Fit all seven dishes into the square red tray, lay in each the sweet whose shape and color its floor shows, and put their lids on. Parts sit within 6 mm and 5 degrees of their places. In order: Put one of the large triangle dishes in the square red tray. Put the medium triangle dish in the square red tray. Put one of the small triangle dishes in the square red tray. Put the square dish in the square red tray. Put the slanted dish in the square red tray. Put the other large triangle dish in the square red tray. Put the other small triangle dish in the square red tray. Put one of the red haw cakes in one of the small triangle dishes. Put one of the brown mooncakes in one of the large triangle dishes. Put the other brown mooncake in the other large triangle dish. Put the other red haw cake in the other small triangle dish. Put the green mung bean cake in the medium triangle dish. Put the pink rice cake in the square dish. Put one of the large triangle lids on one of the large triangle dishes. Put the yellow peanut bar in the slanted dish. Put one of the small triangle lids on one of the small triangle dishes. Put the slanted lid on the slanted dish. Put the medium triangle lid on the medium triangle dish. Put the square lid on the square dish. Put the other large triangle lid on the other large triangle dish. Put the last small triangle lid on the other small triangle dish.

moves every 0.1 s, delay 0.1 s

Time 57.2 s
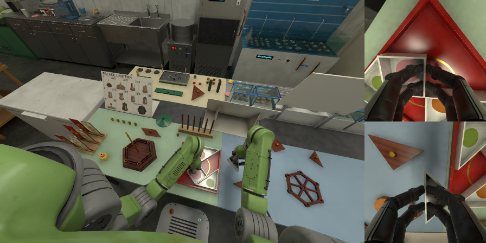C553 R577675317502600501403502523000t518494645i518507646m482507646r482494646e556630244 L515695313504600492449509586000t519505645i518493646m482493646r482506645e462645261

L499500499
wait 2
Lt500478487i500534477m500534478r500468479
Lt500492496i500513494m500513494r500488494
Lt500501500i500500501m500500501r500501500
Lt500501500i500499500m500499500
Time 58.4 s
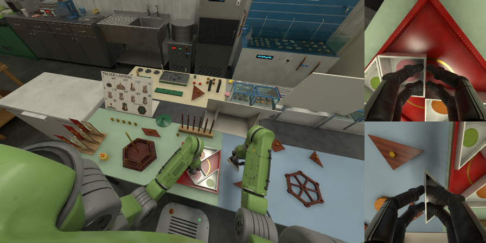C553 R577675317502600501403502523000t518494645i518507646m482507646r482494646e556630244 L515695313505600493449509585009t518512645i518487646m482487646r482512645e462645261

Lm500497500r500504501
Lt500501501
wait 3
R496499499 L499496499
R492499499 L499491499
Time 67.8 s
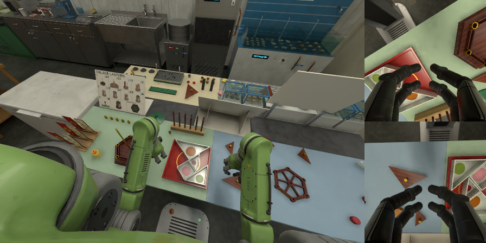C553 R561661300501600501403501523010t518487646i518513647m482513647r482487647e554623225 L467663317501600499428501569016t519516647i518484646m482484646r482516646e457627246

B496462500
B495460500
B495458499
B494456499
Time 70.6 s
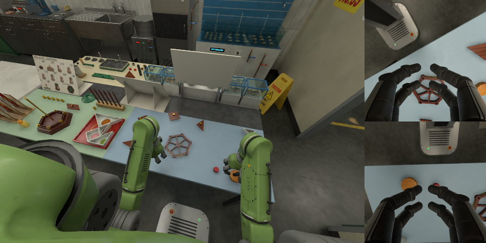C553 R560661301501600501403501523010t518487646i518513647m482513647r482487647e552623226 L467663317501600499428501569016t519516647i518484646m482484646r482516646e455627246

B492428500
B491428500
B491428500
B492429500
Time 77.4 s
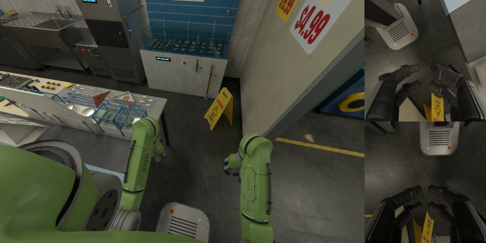C553 R560661300501600501403501523010t518487646i518513647m482513647r482487647e553623229 L467663317501600499428501569016t518516647i518484646m482484646r482516646e456627249

B558492500
B556492500
B554493500
B552493500
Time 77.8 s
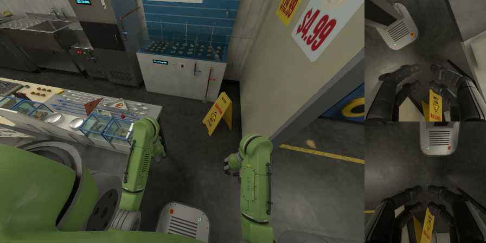C553 R560661300501600501403501523010t518487646i518513647m482513647r482487647e552623228 L467663317501600499428501569016t518516647i518484646m482484646r482516646e456627248

B549494500
B545494500
B542495500
B539495500
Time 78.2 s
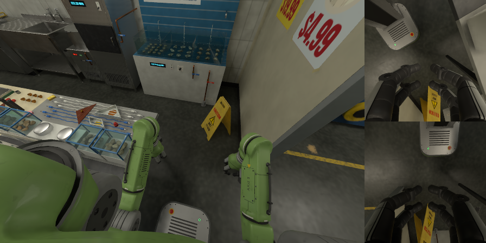C553 R560661300501600501403501523010t518487646i518513647m482513647r482487647e552623227 L467663316501600499428501569016t518516647i518484646m482484646r482516646e455627247

B535495500
B531496501
B528496501
B524497500
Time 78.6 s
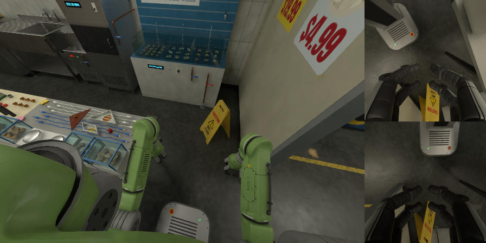C553 R560661300501600501403501523010t518487646i518513647m482513647r482487647e552623227 L467663317501600499428501569016t519516647i518484646m482484646r482516646e455627247

B519497500
B515498500
B512499500
B507499500
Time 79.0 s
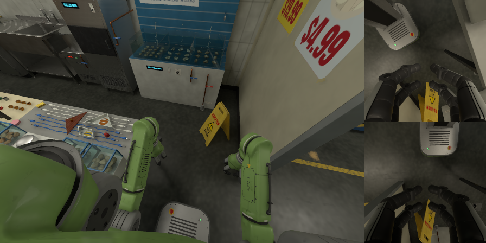C553 R560661300501600501403501523010t518487646i518513647m482513647r482487647e551623226 L467663316501600499428501569016t518516647i518484646m482484646r482516646e454627246

hold
hold
hold
B501500500
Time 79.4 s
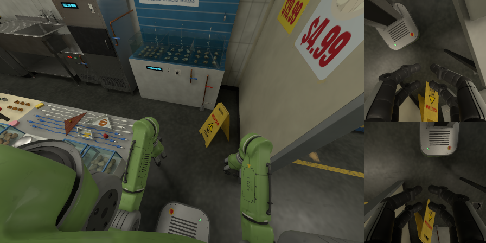C553 R560661300501600501403501523010t518487646i518513647m482513647r482487647e551623226 L467663317501600499428501569016t518516647i518484646m482484646r482516646e455627246

B505501500
B512502500
B518503499
B524504499
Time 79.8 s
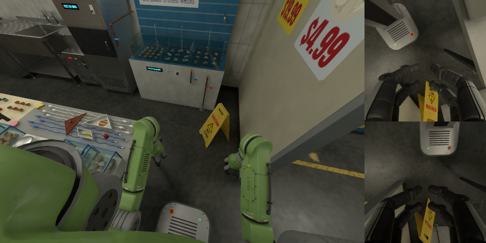C552 R560661301501600502403501523010t518487646i518513647m482513647r482487647e552623228 L467663318501600500428501569016t519516647i518484646m482484646r482516646e455628248

B530505499
B536505500
B540506499
B545507499
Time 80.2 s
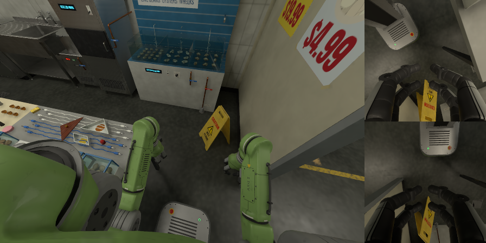C553 R560661301501600502403501523010t518487646i518513647m482513647r482487647e552623229 L467663317501600499428501569016t518516647i518484646m482484646r482516646e455628249

B549508499
B553508499
B557509498
B560510498
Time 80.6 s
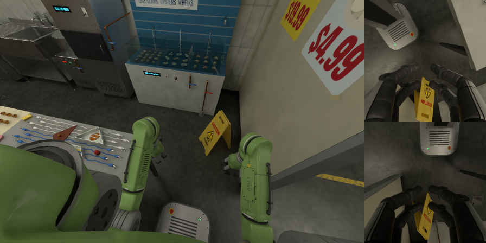C552 R560661301501600502403501523010t518487646i518513647m482513647r482487647e552623230 L467663317501600499428501569016t518516647i518484646m482484646r482516646e455628250

B562510499
B564510499
B565510498
B565510498
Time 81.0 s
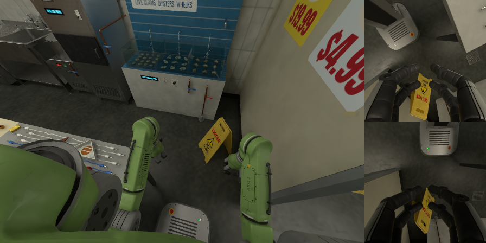C553 R560661301501600501403501523010t518487646i518513647m482513647r482487647e552623230 L467663317501600499428501569016t518516647i518484646m482484646r482516646e455627250

B565510498
B565511499
B564511499
B562510499
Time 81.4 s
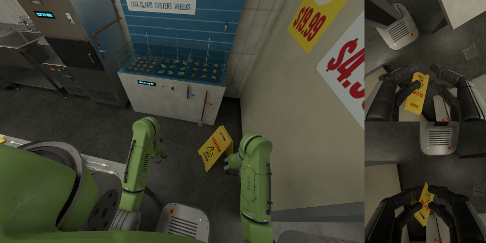C553 R560661301501600501403501523010t518487646i518513647m482513647r482487647e552623230 L467663317501600499428501569016t518516647i518484646m482484646r482516646e455627250

B559509498
B556509498
B553508498
B550508499
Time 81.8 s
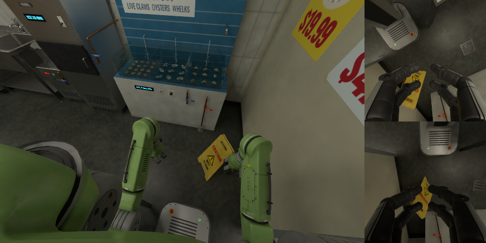C553 R560661300501600501403501523010t518487646i518513647m482513647r482487647e552623228 L467663316501600499428501569016t519516647i518484646m482484646r482516646e455627248

B545507499
B540506499
B535505499
B529505499
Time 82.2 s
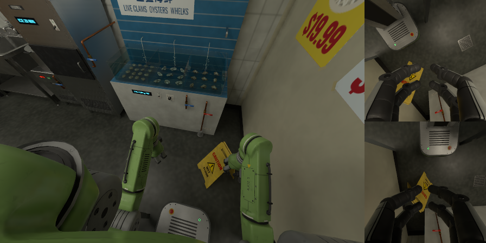C553 R560661300501600501403501523010t518487646i518513647m482513647r482487647e552623227 L467663316501600499428501569016t518516647i518484646m482484646r482516646e455627247

B523504500
B518503500
B512502500
hold
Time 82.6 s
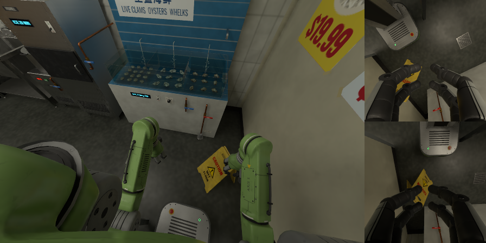C553 R560661300501600501403501523010t518487646i518513647m482513647r482487647e551623226 L467663316501600499428501569016t518516647i518484646m482484646r482516646e455627246

B503500502
B505500508
B509500515
B514500523
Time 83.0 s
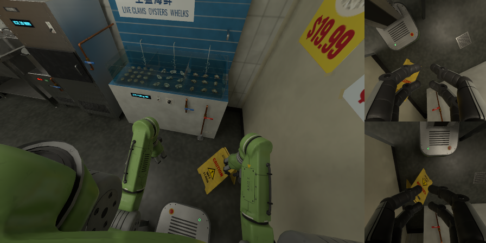C552 R560661301501600502403501523010t518487646i518513647m482513647r482487647e552623228 L467663317501600499428501569016t518516647i518484646m482484646r482516646e455628248

B519500530
B524501537
B527501543
B531502548
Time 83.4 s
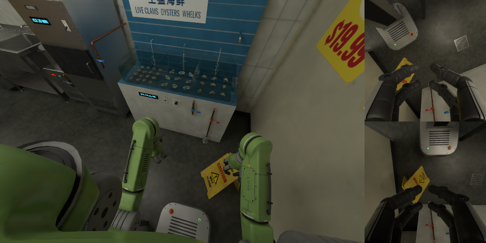C553 R560661301501600502403501523010t518487646i518513647m482513647r482487647e552623229 L467663317501600499428501569016t518516647i518484646m482484646r482516646e454628247

B534502554
B538502560
B541502566
B544503570
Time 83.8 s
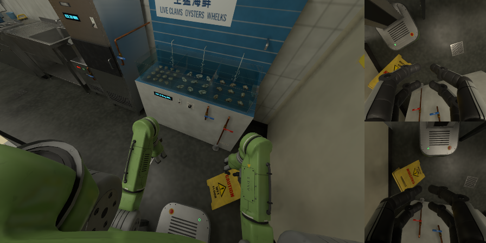C552 R560661301501600502403501523010t518487646i518513647m482513647r482487647e552623230 L467663317501600499428501569016t518516647i518484646m482484646r482516646e455628248

B546503574
B548503577
B551504581
B553504584
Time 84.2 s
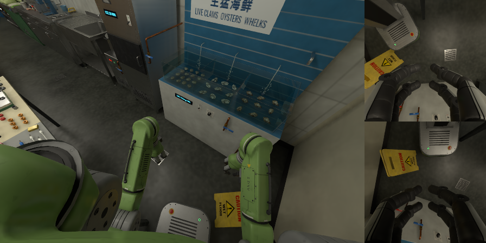C553 R560661301501600501403501523010t518487646i518513647m482513647r482487647e551623231 L467663317501600499428501569016t518516647i518484646m482484646r482516646e454627248

B554504586
B554504587
B554505587
B555505587
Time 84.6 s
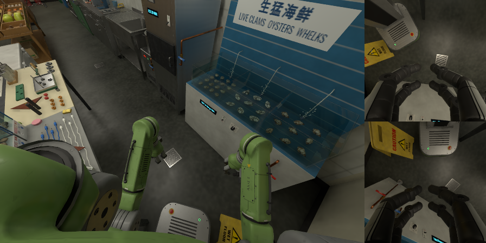C553 R560661301501600501403501523010t518487646i518513647m482513647r482487647e551623231 L467663317501600499428501569016t518516647i518484646m482484646r482516646e454627247

B555505587
B554504586
B553504584
B552504582
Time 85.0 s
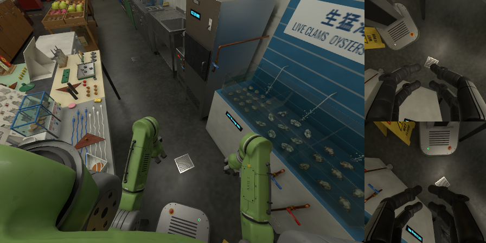C553 R560661300501600501403501523010t518487646i518513647m482513647r482487647e552623230 L467663317501600499428501569016t518516647i518484646m482484646r482516646e454627247

B550504580
B547503576
B545503572
B542503568
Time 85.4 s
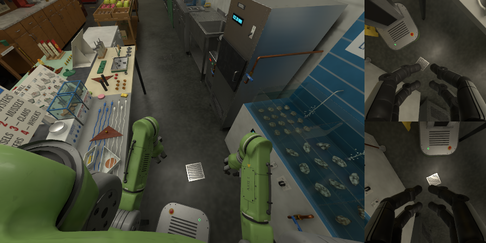C553 R560661300501600501403501523010t518487646i518513647m482513647r482487647e551623229 L467663317501600499428501569016t518516647i518484646m482484646r482516646e454627247

B540502564
B536502558
B533502552
B529501547
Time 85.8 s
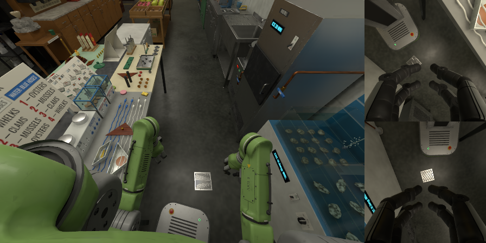C553 R560661300501600501403501523010t518487646i518513647m482513647r482487647e551623228 L467663317501600499428501569016t518516647i518484646m482484646r482516646e454627246

B525500540
B521501534
B517501527
B513500520
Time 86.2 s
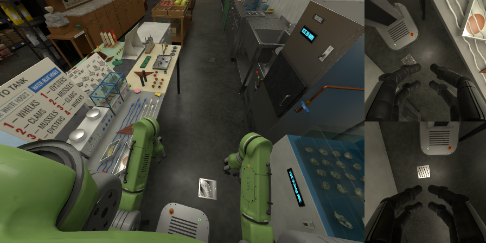C553 R560661300501600501403501523010t518487646i518513647m482513647r482487647e551623225 L467663316501600499428501569016t518516647i518484646m482484646r482516646e454627245

B508500512
B504500506
B501499504
B502498508
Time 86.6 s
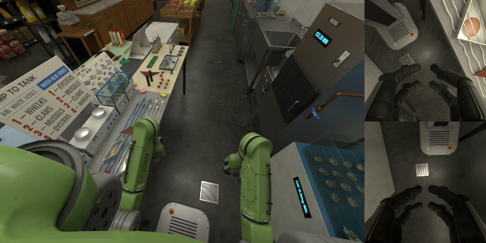C553 R560661300501600501403501523010t518487646i518513647m482513647r482487647e552623225 L467663316501600499428501569016t518516647i518484646m482484646r482516646e455627245

B503496516
B505494523
B506492530
B508491537
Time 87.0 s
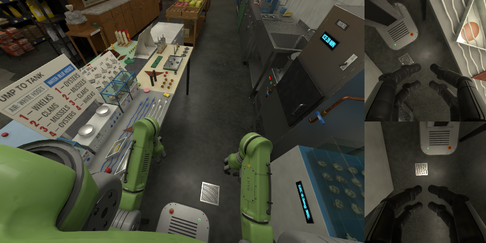C553 R561661301501600502403501523010t518487646i518513647m482513647r482487647e553623228 L467663317501600499428501569016t518516647i518484646m482484646r482516646e455627246

B510490544
B512489549
B513487555
B513486560
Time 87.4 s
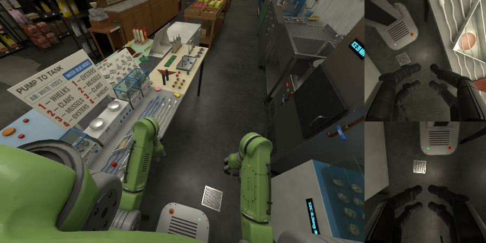C553 R560661301501600502403501523010t518487646i518513647m482513647r482487647e552623228 L467663317501600499428501569016t518516647i518484646m482484646r482516646e455627246

B514485566
B516484570
B517482575
B518482577
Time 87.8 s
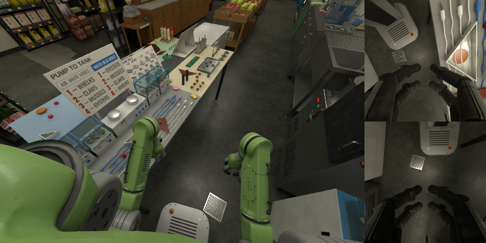C553 R560661301501600502403501523010t518487646i518513647m482513647r482487647e553623229 L467663317501600499428501569016t518516647i518484646m482484646r482516646e455628246

B519481581
B520481584
B519480585
B520480586
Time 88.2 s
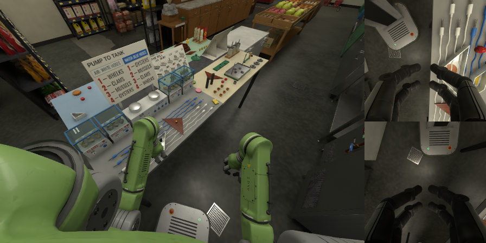C553 R560661301501600501403501523010t518487646i518513647m482513647r482487647e553623229 L467663317501600499428501569016t518516647i518484646m482484646r482516646e455627246

B520480588
B521480588
B520480587
B520480586
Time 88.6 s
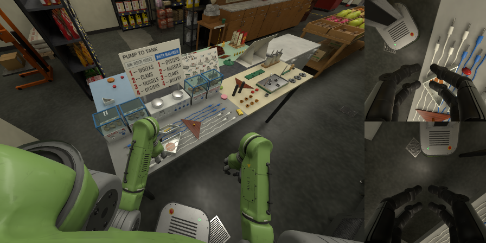C553 R560661301501600501403501523010t518487646i518513647m482513647r482487647e553623229 L467663317501600499428501569016t518516647i518484646m482484646r482516646e455628246

B519481585
B519481583
B519482580
B518482576
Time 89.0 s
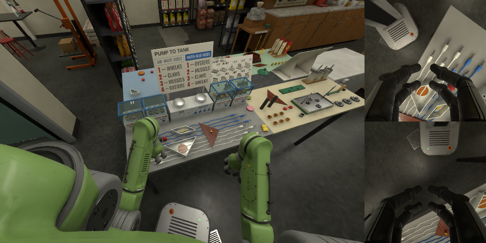C553 R560661301501600501403501523010t518487646i518513647m482513647r482487647e552623229 L467663317501600499428501569016t518516647i518484646m482484646r482516646e455627246

B516483572
B515484568
B515484566
B515484562
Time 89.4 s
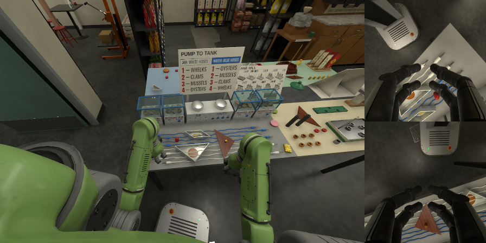C553 R561661298502600501403501523010t518487646i518513647m482513647r482487647e555623222 L468663314501600499428502569016t518516647i518484646m482484646r482516646e457627240

B512487553
B510489545
B508490540
B507492534
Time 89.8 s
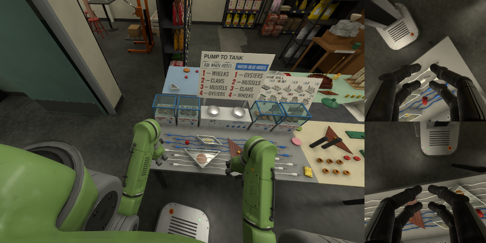C553 R562660297501600502403500523010t518487646i518513647m482513647r482487647e553623222 L469662313501600500428501570016t518516647i518484646m482484646r482516646e455627241

B506495527
B505497520
B504498513
B501498506
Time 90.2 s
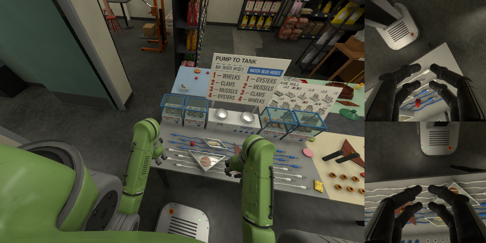C553 R562661296501600501403501523010t518487646i518513647m482513647r482487647e554623218 L469663312501600499428502569016t518516647i518484646m482484646r482516646e457627238

hold
hold
hold
hold
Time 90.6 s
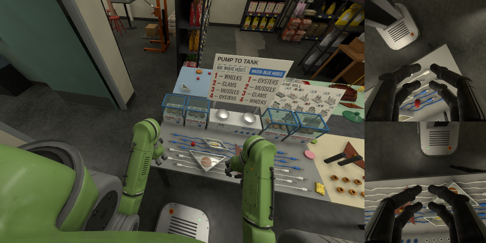C553 R562660297501600502403501523010t518487646i518513647m482513647r482487647e553623220 L469662313501600499428501569016t518516647i518484646m482484646r482516646e456627241

R500502502500502500500t500497500i500503500m500503500r500497500 L501501499
R501503503500505500500
R501506507500509500500
R500508511500513500500
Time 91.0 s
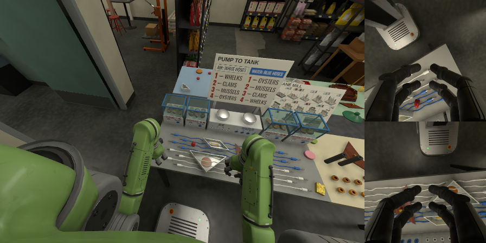C553 R562661298502600501404501528014t518485646i518515647m482515647r482484647e554624222 L469663313501600499428501569016t519516647i518484646m482484646r482516646e456627240

R499510516501516500500
R499511519501518500500
R499511519500518500500
R499511519500518500500
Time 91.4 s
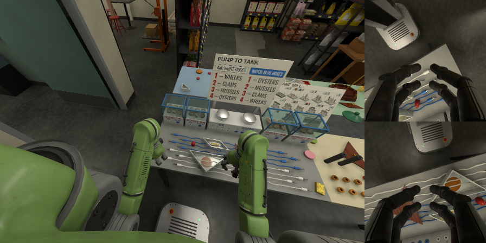C553 R562665306502600501413501550016t518484646i518516647m482516647r482484647e555629230 L469663313501600499428501569016t519516647i518484646m482484646r482516646e456627240

R498511518501519500500
R498511518501519501500
R499511519501519501500
R499511519501519500500
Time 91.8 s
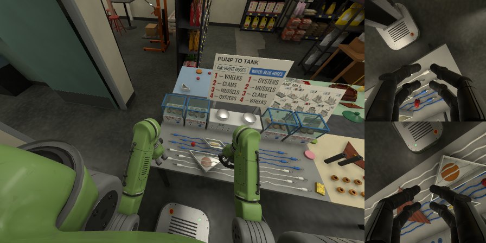C553 R562670315502600500430501572016t518484646i518516647m482516647r482484647e556633238 L469662313501600499428501569016t518516647i518484646m482484646r482516646e456627240

R499511519501518500500
R499511519501518500500
R499511519501519500500
R499511518501519500500
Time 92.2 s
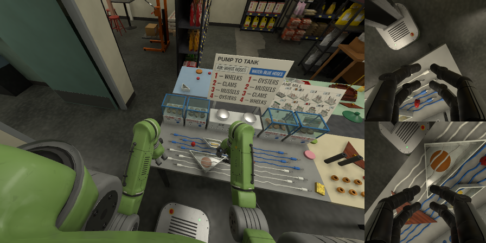C553 R561674323502600500449501586016t518484646i518516647m482516647r482484647e556635244 L469662313501600499428501569016t518516647i518484646m482484646r482516646e456627240

R499510518500518500500
R499510518500518500500
R499510519501519500500
R499510519501519500500
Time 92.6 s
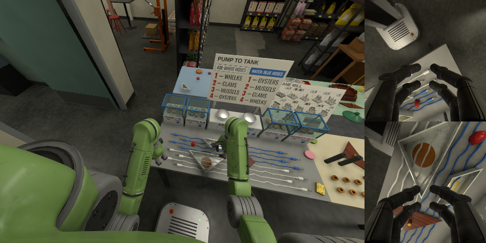C553 R561679332502600498478502597016t518484646i518516647m482516647r482484647e557638255 L469662313501600499428501569016t518516647i518484646m482484646r482516646e456627240

R499510518501518500500
R499510518501518500500
R499510516501517500500
R499508514501515501500
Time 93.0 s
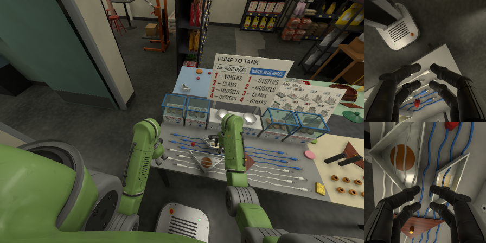C553 R561683340502600498505502600016t518484646i518516647m482516647r482484647e557637262 L469662313501600499428501569016t518516647i518484646m482484646r482516646e456627239

R499506509501511501500
R500503505501507500500
R500502501
hold
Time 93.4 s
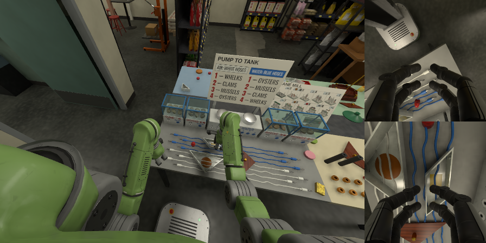C553 R560685344501600498519502598016t518484646i518516647m482516647r482484647e557637265 L469662313501600499428501569016t518516647i518484646m482484646r482516646e456627239

hold
hold
hold
R502500498
R503501497
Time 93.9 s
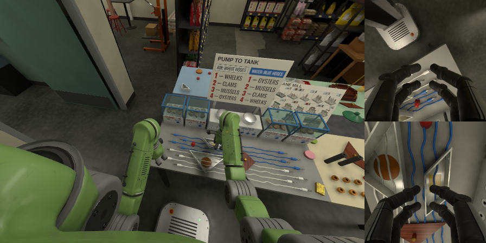C553 R560685345501600498519501598016t518484646i518516647m482516647r482484647e557637265 L469662313501600499428501569016t519516647i518484646m482484646r482516646e456627239

hold
hold
hold
R501503499e498503511
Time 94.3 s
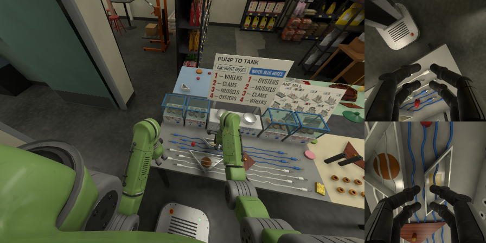C553 R561686344501600498519501598016t518484646i518516647m482516647r482484647e557637264 L469662313501600499428501569016t518516647i518484646m482484646r482516646e456627239

R500506499
R499511498
R499514499
R500517498 L501501498
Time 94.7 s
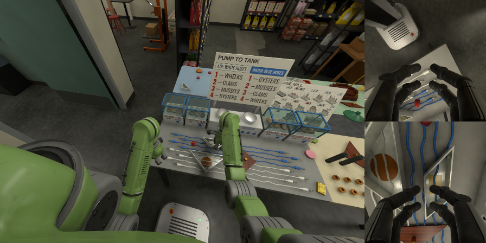C553 R560688345501600498519502598016t518484646i518516647m482516647r482484647e556638264 L469661313501600499428501569016t519516647i518484646m482484646r482516646e456626239

R501516498
R501513498501500501500
R501509498
hold
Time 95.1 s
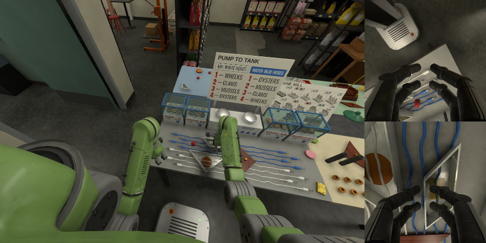C553 R560694345501600499519501598016t518484646i518516647m482516647r482484647e557639264 L469661313501600499428501569016t518516647i518484646m482484646r482516646e456626240

R501502498
hold
R501500498
Rt500502500i500496500m500497500r500504500
Rt500505500i500494500m500494500r500506500
